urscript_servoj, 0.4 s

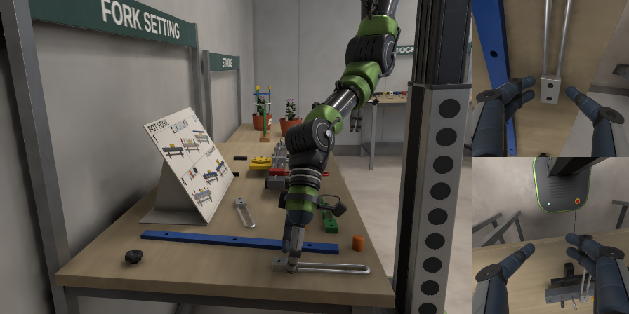R joints -78 -49 128 -12 -112 -11, 119 -198 133, 10 10 -99, 0 100 10, 45, tips 0 -32 146, 12 30 147, -12 31 146. L joints 59 24 45 -22 -35 -131, 372 702 29, 16 -5 -99, -1 100 -5, 45, tips 0 32 146, 12 -30 147, -12 -31 146. Torso joints 836. Base. Camera 368 1350 396, 16 -96 -24, -99 -16 -4
servoj([-1.3586, -0.8496, 2.2313, -0.2150, -1.9506, -0.1971]) # right
rq_move(163) # right
set_thumb([0.000, -0.032, 0.146]) # right
set_index([0.012, 0.030, 0.147]) # right
set_middle([-0.012, 0.031, 0.146]) # right
servoj([1.0255, 0.4189, 0.7874, -0.3807, -0.6094, -2.2798]) # left
rq_move(164) # left
set_thumb([0.000, 0.032, 0.146]) # left
set_index([0.012, -0.030, 0.147]) # left
set_middle([-0.012, -0.031, 0.146]) # left
set_torso([0.836])
set_base([0.000, 0.000, 0.0000])

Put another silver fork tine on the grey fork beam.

servoj([-1.3562, -0.8485, 2.2313, -0.2163, -1.9516, -0.1999]) # right
rq_move(162) # right
set_index([0.012, 0.031, 0.147]) # right
set_middle([-0.012, 0.030, 0.146]) # right
servoj([1.0251, 0.4500, 0.6929, -0.4194, -0.5504, -2.2335]) # left
set_thumb([0.000, 0.031, 0.146]) # left
set_middle([-0.012, -0.030, 0.147]) # left
set_base([0.000, 0.000, -0.0001])
